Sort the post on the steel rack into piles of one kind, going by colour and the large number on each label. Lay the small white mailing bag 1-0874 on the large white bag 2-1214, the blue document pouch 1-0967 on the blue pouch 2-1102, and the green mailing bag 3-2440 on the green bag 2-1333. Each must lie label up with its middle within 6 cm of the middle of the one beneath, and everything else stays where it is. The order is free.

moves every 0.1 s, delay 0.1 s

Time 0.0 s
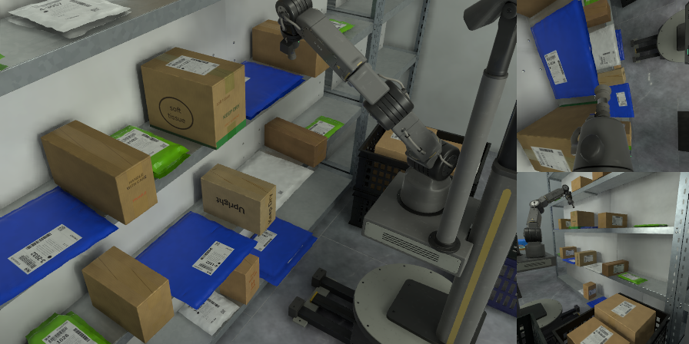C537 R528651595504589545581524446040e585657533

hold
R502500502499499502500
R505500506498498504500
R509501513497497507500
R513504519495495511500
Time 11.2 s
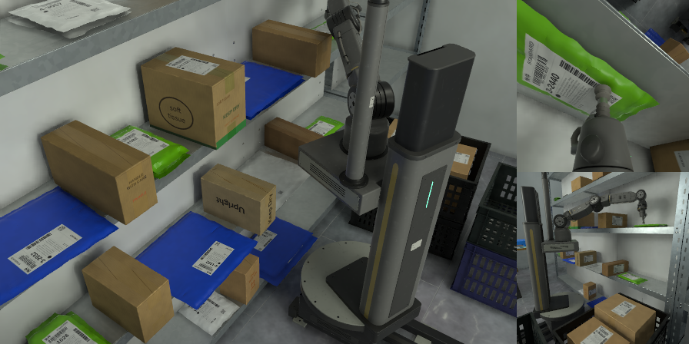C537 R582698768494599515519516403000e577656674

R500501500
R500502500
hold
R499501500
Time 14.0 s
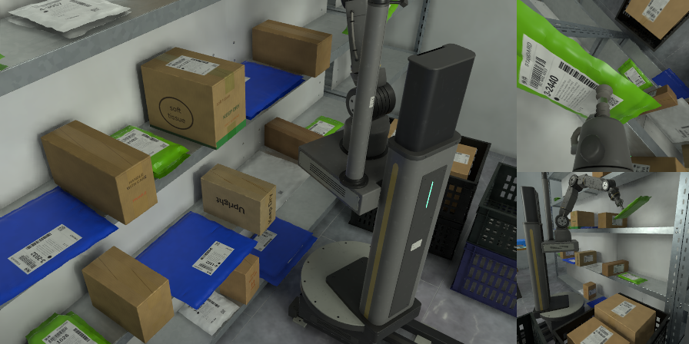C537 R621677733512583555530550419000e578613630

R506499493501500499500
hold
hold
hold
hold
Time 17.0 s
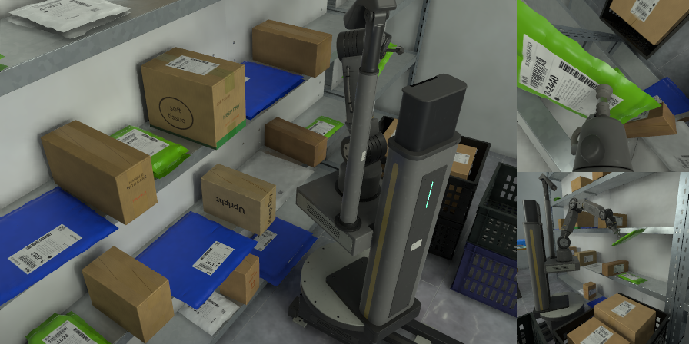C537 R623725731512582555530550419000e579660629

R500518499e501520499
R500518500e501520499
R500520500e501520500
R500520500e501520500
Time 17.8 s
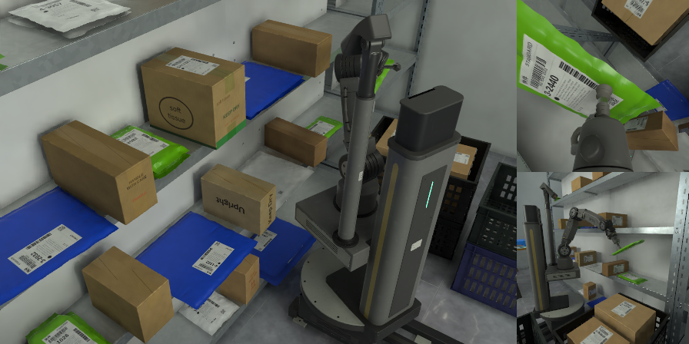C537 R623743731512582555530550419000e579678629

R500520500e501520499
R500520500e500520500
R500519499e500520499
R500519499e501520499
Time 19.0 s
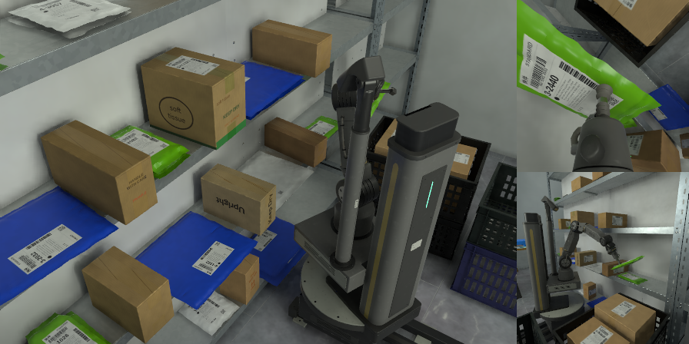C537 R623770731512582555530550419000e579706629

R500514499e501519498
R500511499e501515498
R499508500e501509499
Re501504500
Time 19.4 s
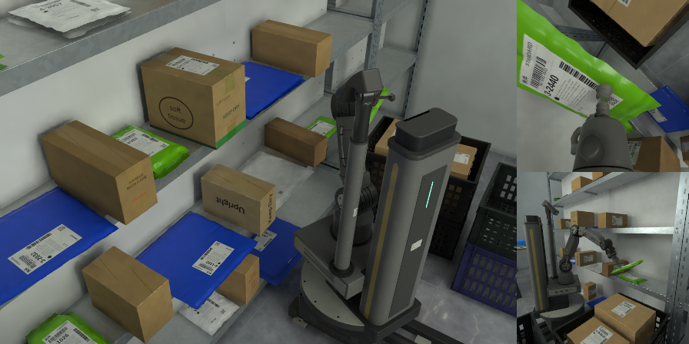C537 R623776731512582555530550419000e579712628

R500502500
hold
hold
R493502501499500501500
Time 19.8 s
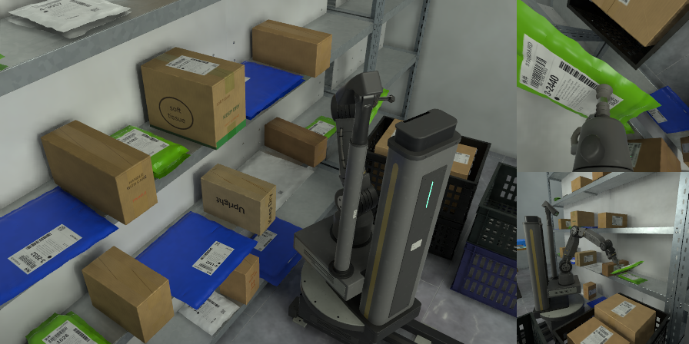C537 R623777731512582555530550419000e579712628

R484505503497499503500
R473509505495499504500
R464513507493499505500
R458515507491499505500
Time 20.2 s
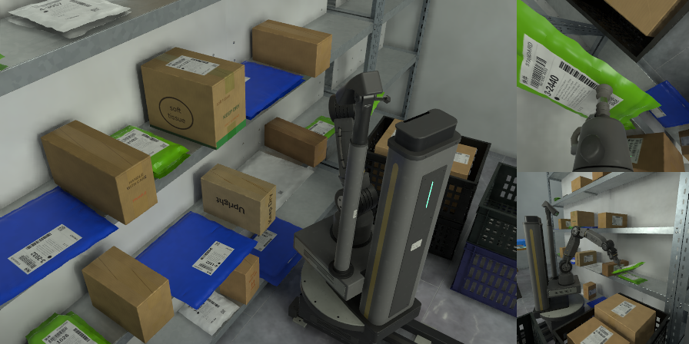C537 R614780733508586550529546416000e575715632

R456516507490499505500
R455518506489499505500
R456519505488500505500
R458518504487500504500
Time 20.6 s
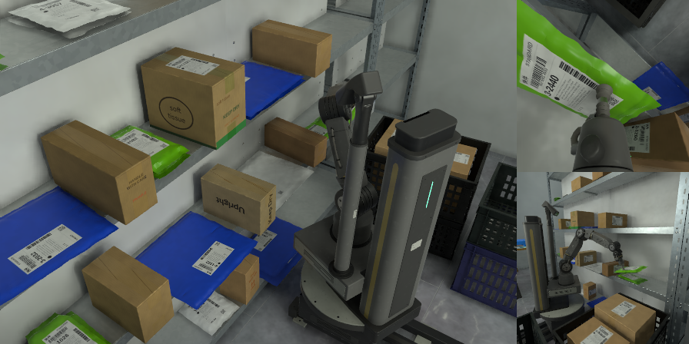C537 R595787736501594535526533410000e567721639

R461518504485500504500
R470517502486501504500
R479516501489501502500
R489514501494501501500
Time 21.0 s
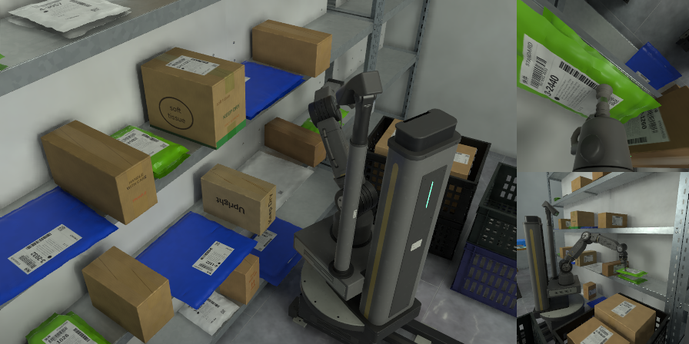C537 R580795737496599514524515404000e561729648

R496512500
R500506500
hold
hold
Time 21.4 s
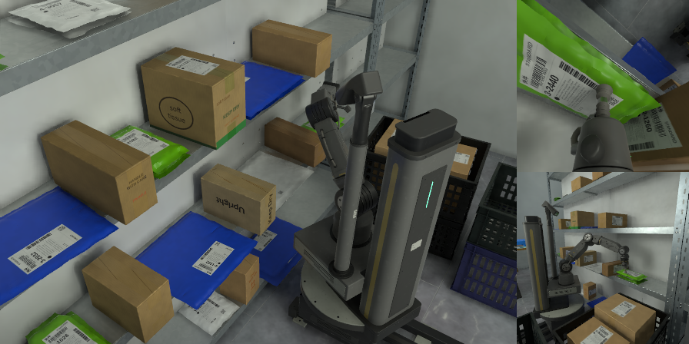C537 R577799738495599511524511403000e561730649

hold
R500501500
R500503500
R500504500
R500504500
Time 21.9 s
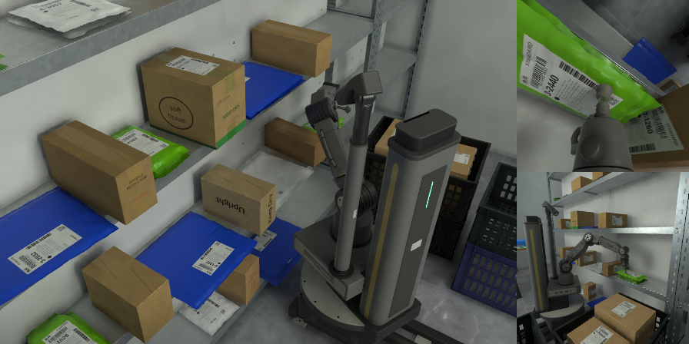C537 R577800738495599511524511403000e560731650

R500504500
hold
R500501500
R500501500
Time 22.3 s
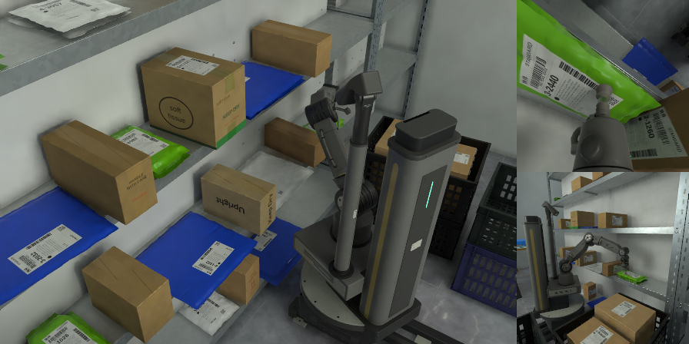C537 R577802738496599511524512404000e560731650

R500502500
hold
R500502500
hold
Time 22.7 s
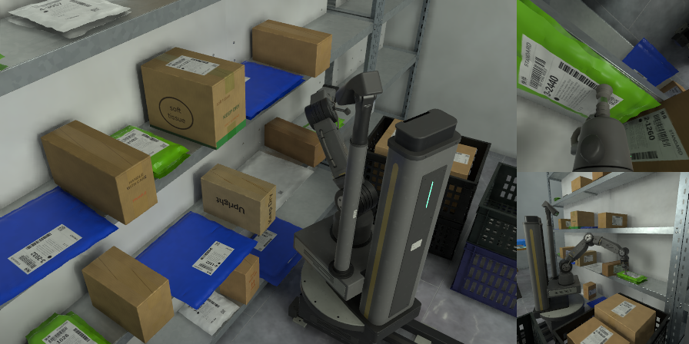C537 R577802738496599511524512404000e560731650

R500499500
hold
hold
R500500500
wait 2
R500500500500500500530
hold
R500500500500500501500
hold
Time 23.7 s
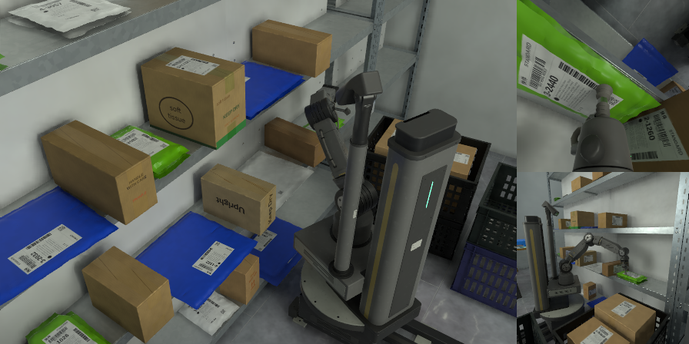C537 R577803738496599511524512404040e560731650

hold
hold
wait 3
R500494500
R501486500
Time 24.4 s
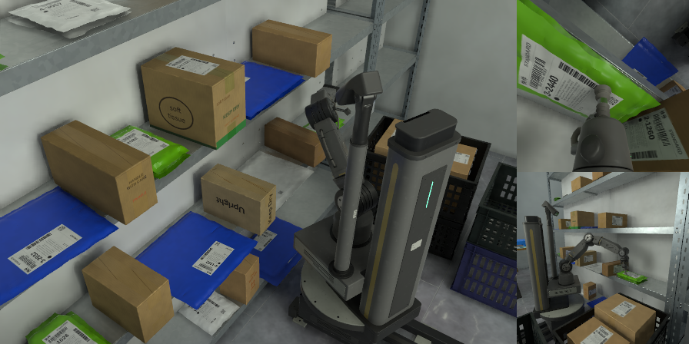C537 R577802738495599511524512404040e560731650

R505484500503500499500
R510486499508500497500
R517493499513500496500
R525501499516500496500
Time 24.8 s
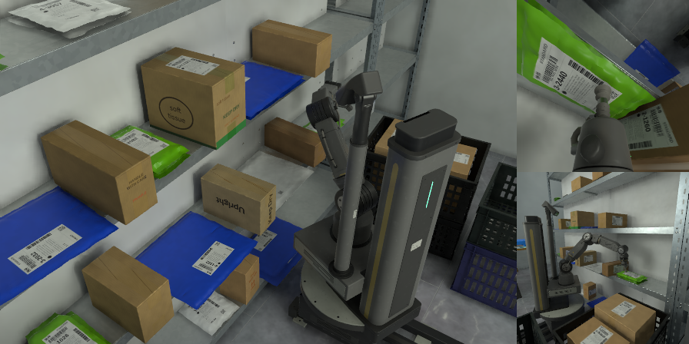C537 R581796737498598519524519405040e561726644

R534509499516500495500
R541515499516501494500
R543521499515501494500
R542524499513501495500
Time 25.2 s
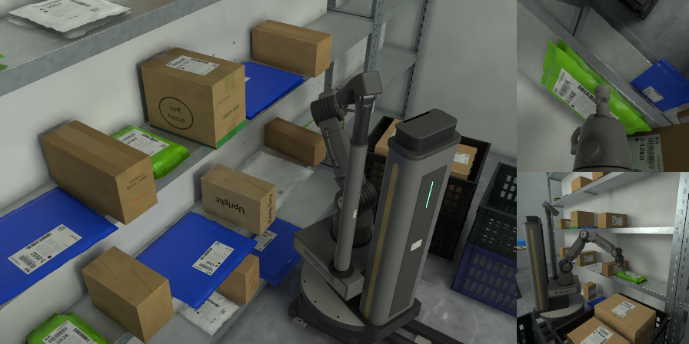C537 R596801737505590542526540412040e566722641

R537524500511502495500
R530521500508503496500
R521516499506502497500
R514511499504501498500
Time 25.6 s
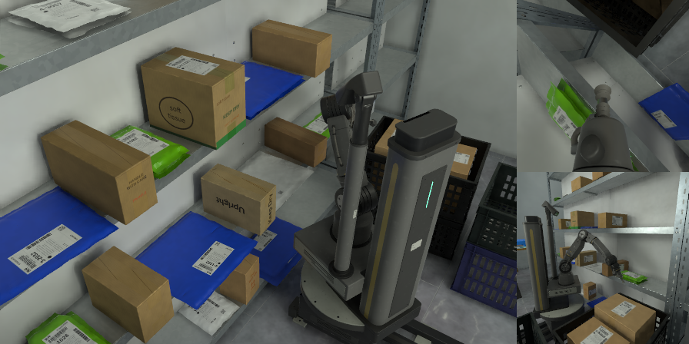C537 R611811737513583554526550418040e575721644

R508505500502501499500
hold
hold
hold
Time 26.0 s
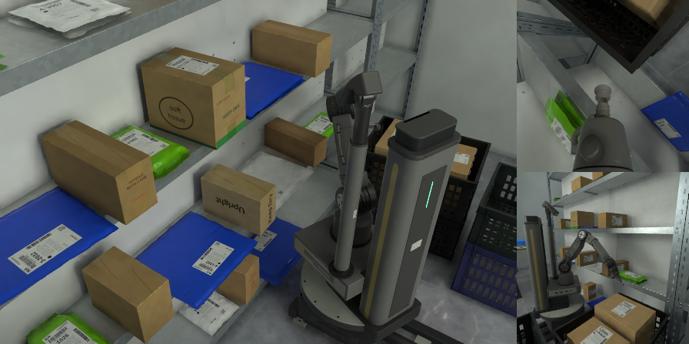C537 R614813737514581557526552419040e577721645

B495498507
B486494522
R500500500 B475490540
B466487553
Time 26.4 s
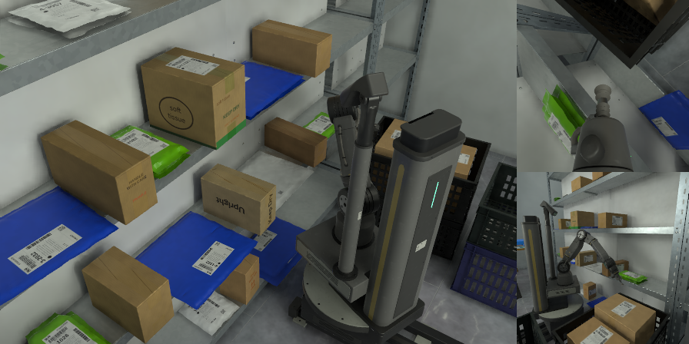C537 R609813734511581557531552420040e578721640

B460486561
B459488562
B462491557
B469494547
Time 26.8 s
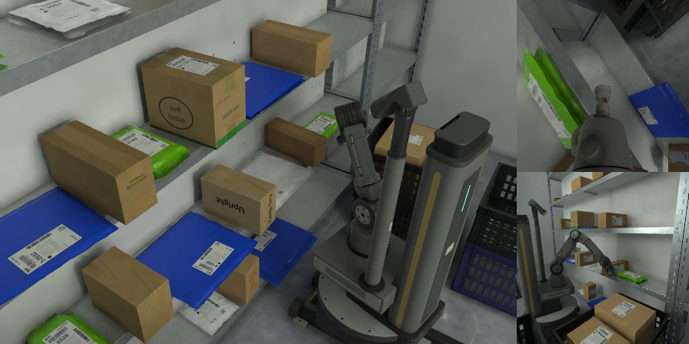C537 R597813722500581558545552428040e583721624

B479497532
B491499514
hold
hold
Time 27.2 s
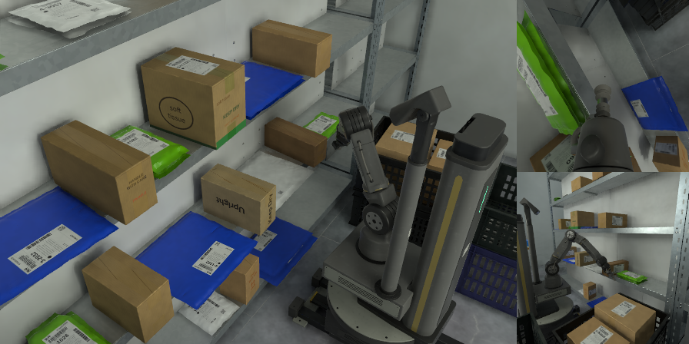C537 R593813717497581558549552430040e585721618

hold
hold
hold
R502507501
R503516502499500501500
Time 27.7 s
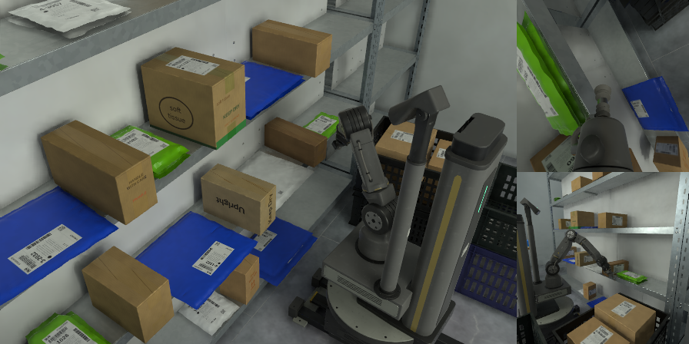C537 R593813717497581558549552430040e585722619

R506527502499500503500
R507536503498500505500
R508542503497500506500
R507543503496500506500
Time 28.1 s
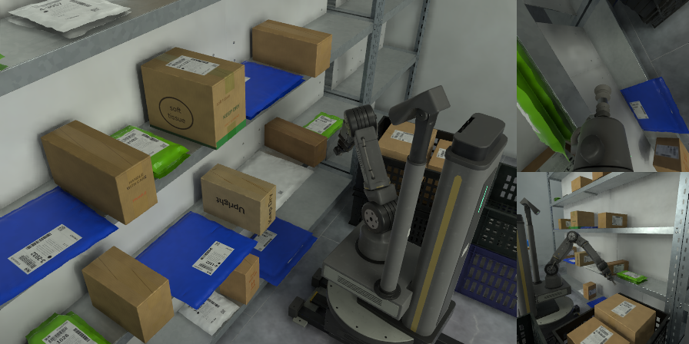C537 R595827719492582556546553429040e596726630

R505538502497502505500e528517526
R502533501497504502500e518517521
R500531502496506498500e493519517
R496534503496507495500e467524515
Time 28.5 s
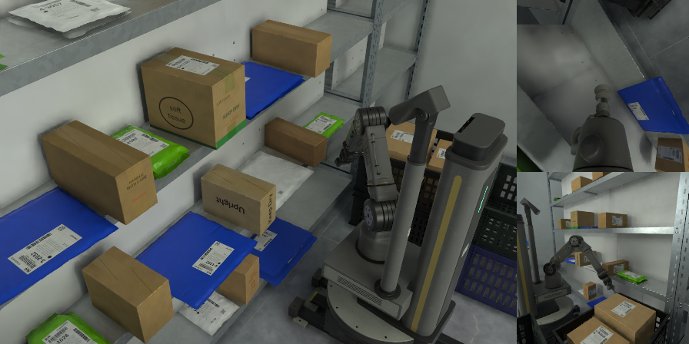C537 R597843719491585552540551424040e601734640

R495540503496505494500e470530517
R494547504496503496500e490534522
R490549505497501500500e525535528
R484546505499499504500
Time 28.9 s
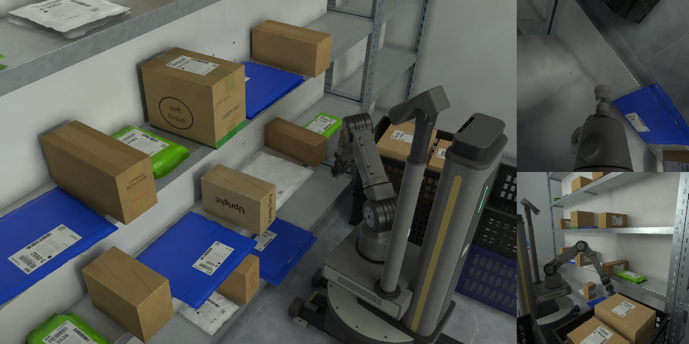C537 R594862721499588547539543419040e598748650

R480543505499499506500e540539524
R475541506500500507500e520542519
R471542501499501507500
R469541498499502507500
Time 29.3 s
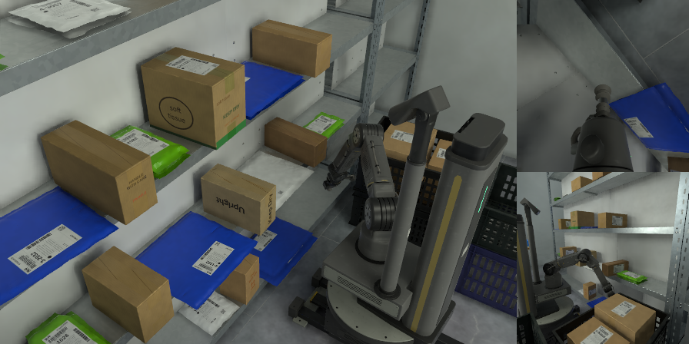C537 R585882723492589545535545418040e609766659

R467539494498502506500
R467537490497503505500
R465535484495503505500
R465533480493503505500
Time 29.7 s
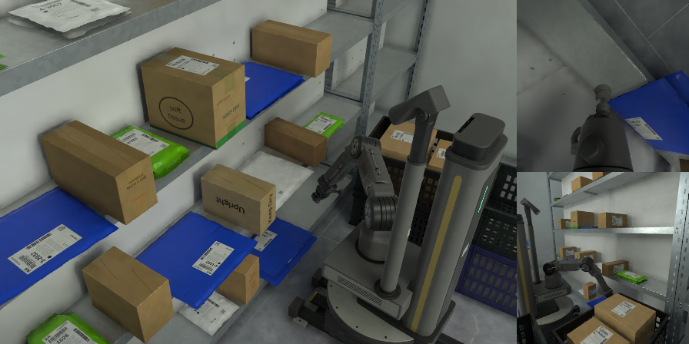C537 R571899719486590542527544414040e605782661

R465529476492502505500
R465526473492501505500
R465522469491501504500
R465518467490500503500
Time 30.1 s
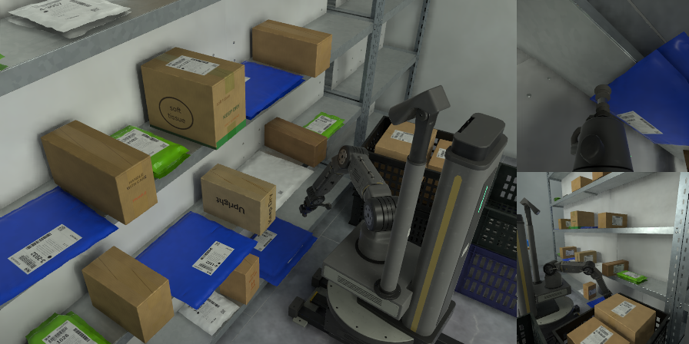C537 R555912708480593531522535409040e594791660

R465514466490499502500
R464511465489499500500
R464507465487498497500
R465505465486498496500
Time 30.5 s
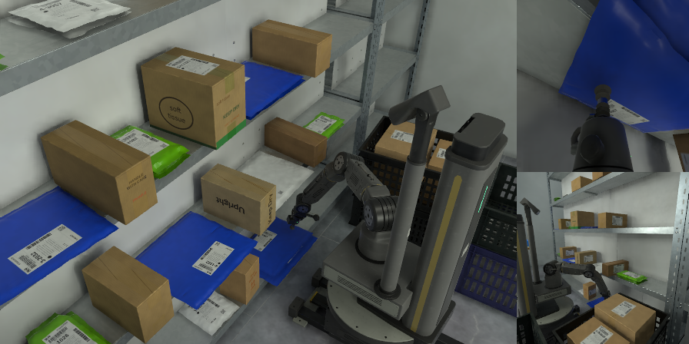C537 R539917693479597515522520405040e593800659

R470503471487498496500
R478503478489498496500
R488506487492499498500
R495510494
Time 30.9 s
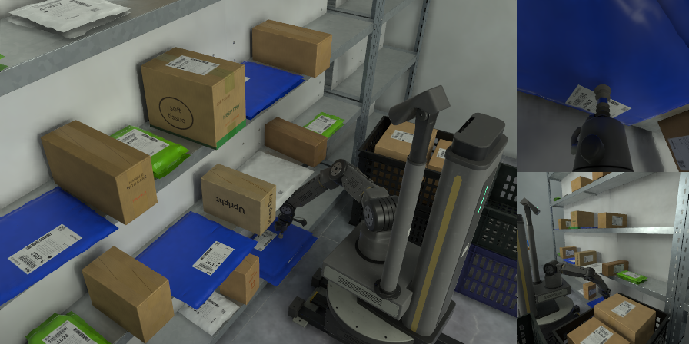C537 R527919682484599497526501403040e589808657

R499508499
hold
R500501500
hold
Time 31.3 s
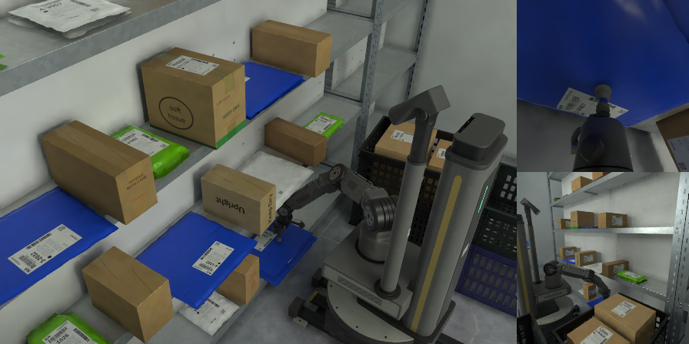C537 R527922681484599495526500403040e589810656

R500500500500500499460
R500502500
R500504500
R500505500
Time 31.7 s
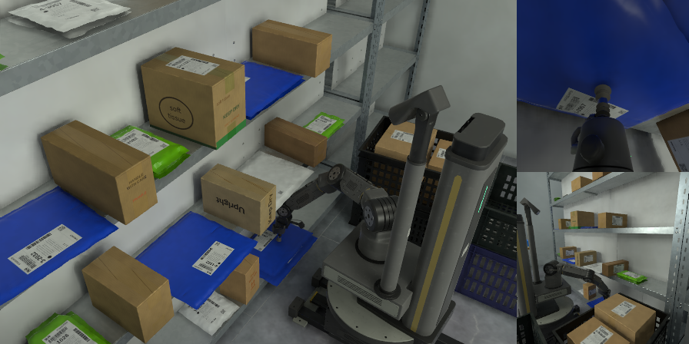C537 R527922681485599495526499403040e588811656

R500505500
R500504500
R500503501
R500502500
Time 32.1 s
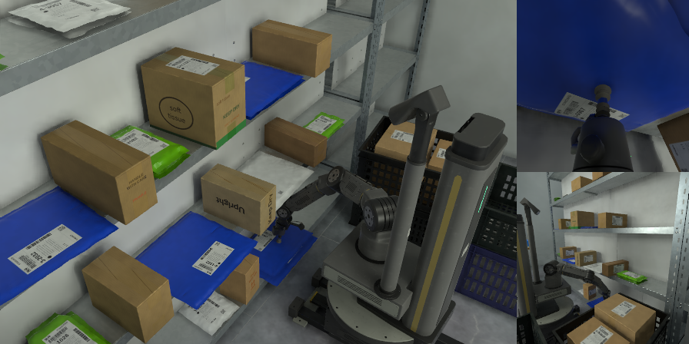C537 R527924681485599495526499403000e587813655

R500502500
hold
R500501500
R500502500
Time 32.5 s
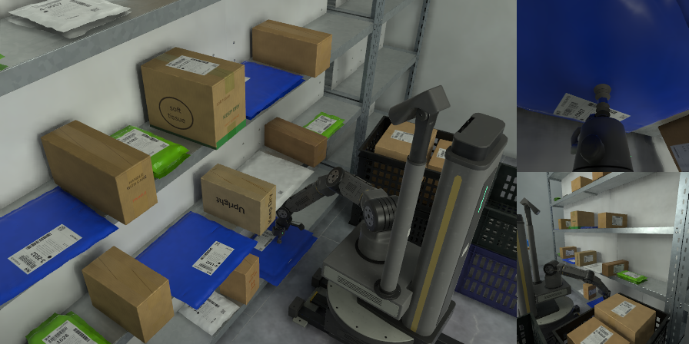C537 R527925681486599496526500403000e587813655

hold
R500500500
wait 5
R500491500
R500482500500500501500
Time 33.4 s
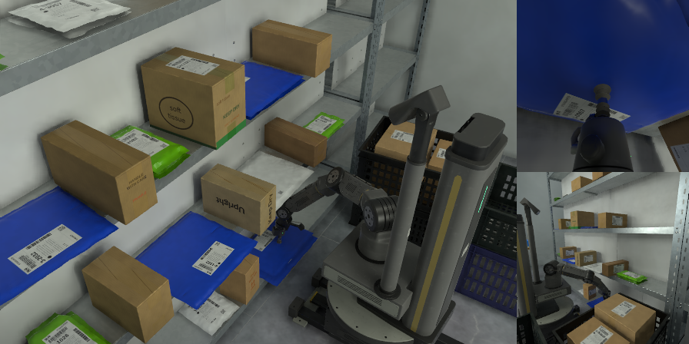C537 R527925681486599496526499403000e587812655

R502475499500501506500
R507472497499504511500
R512473495500506515500
R515476491500507516500
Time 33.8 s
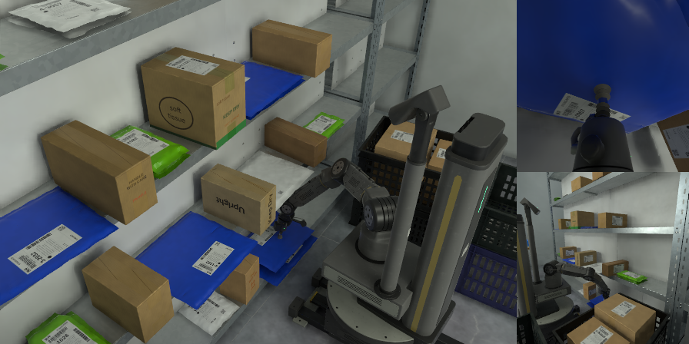C537 R528914680474597497522503402000e597799660

R519473485500507516500
R523469480499507515500
R525468474499506513500
R523468468499506510500
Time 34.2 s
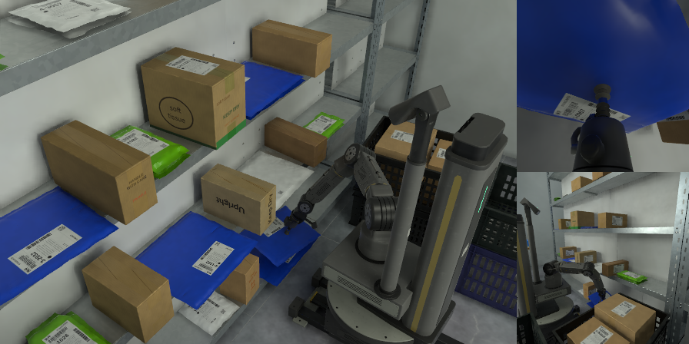C537 R538901673453588501509507401000e603780661

R517468464500506506500
R511469461501505503500
R502470459503504500500
R494472457505503497500
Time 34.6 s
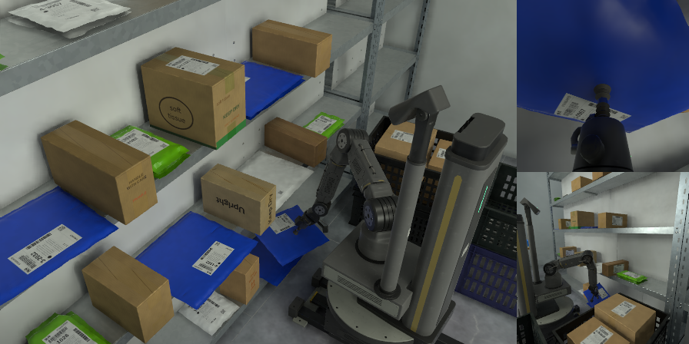C537 R544887657446584507500508400000e587758652

R487475456505501496500
R482477455505499496500
R478478455504498496500
R476480456503496497500
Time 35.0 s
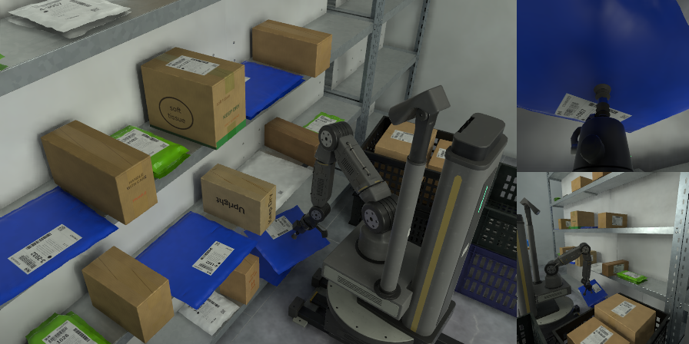C537 R538876637451586514499516401000e567745634

R475482456502494498500
R475482455501494499500
R475483454500493500500
R477484454499492500500
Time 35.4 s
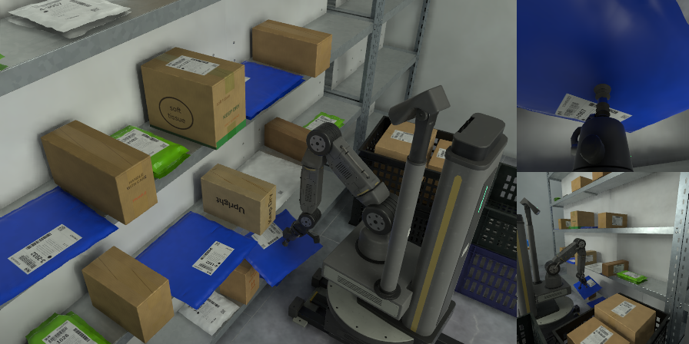C537 R527868618453587513507519402000e558738616

R479484454499491500500
R480483453499491500500
R483482452498490500500
R486482451497490500500
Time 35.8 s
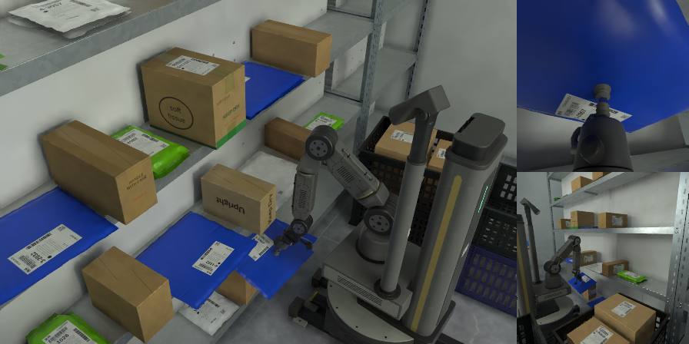C537 R517861597452588505521517404000e556731601

R490482451497491500500
R493481450497491500500
R497480451497491500500
R500480451497491499500
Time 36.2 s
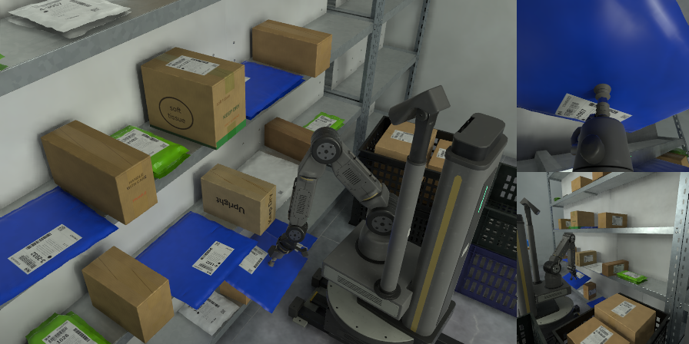C537 R513853576453588495534513407000e560725589

R503479451497491498500
R506478451496492498500
R508476453496493498500
R510475454496494497500
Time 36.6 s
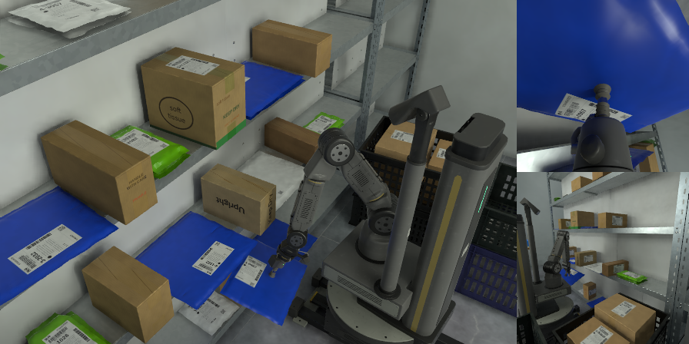C537 R515844554457589485546507411000e568719578

R511473455495496497500
R512470457494497497500
R513467460493499497500
R512465462492501497500
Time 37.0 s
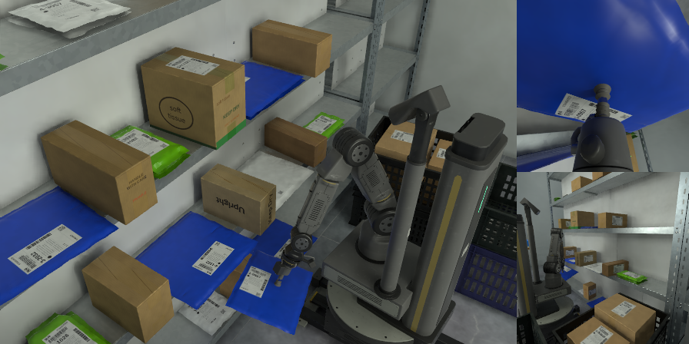C537 R520831535462589476551498414000e581712570

R510461465492502498500
R509457468492502499500
R506454473492504500500
R501452479492505500500
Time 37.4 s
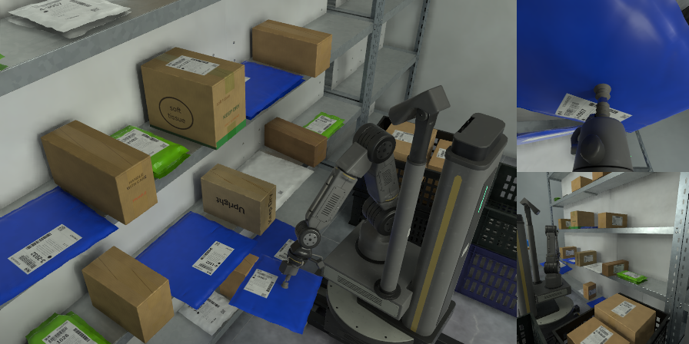C537 R524814520463587467547487413000e596708570

R492450487494506501500
R483452495496506502500
R471462505499506502500
R461472514502506502500
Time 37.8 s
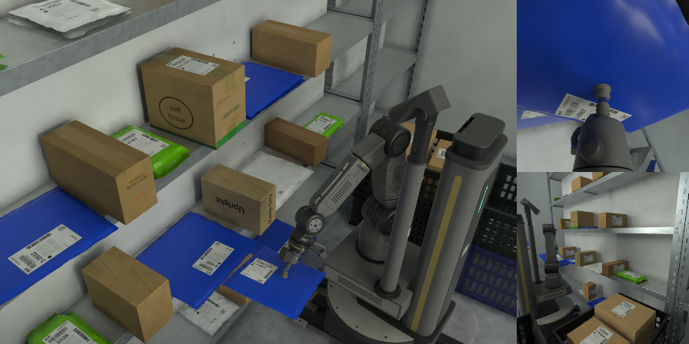C537 R519793516459584464540481410000e603707573

R455482520504505502500
R453489523504504501500
R452496524505504500500e472507488
R453500525505504499500
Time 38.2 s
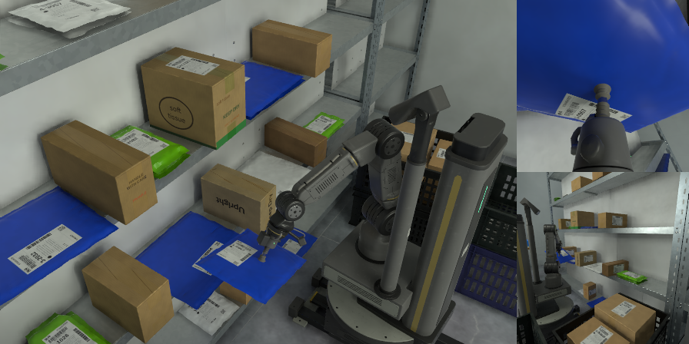C537 R499786525456585472533486407000e593709570

R454503525505503497500
R454505527505502496500
R455508527505502495500
R455511527506502493500
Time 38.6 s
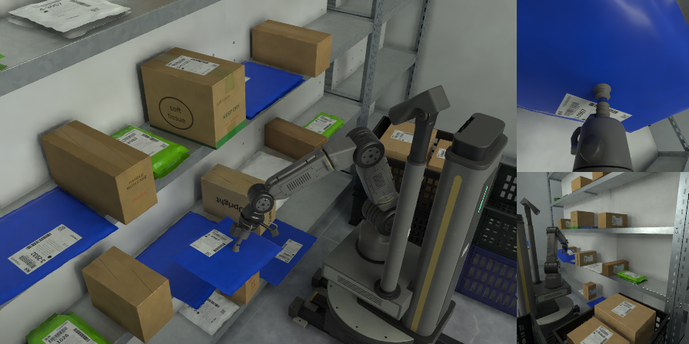C537 R479787537460590481529492405000e576715566

R457515527506501491500
R459517527505500490500
R461518527505500489500
R464519525505500489500
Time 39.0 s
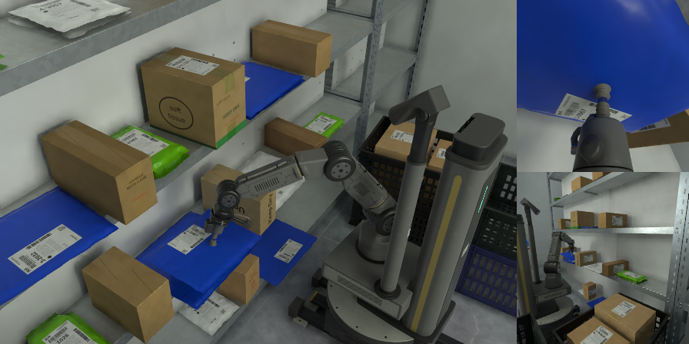C537 R460794549475596489527496404000e554730566

R473518519505499490500
R482516512504499492500
R491514506502500496500
R497513502
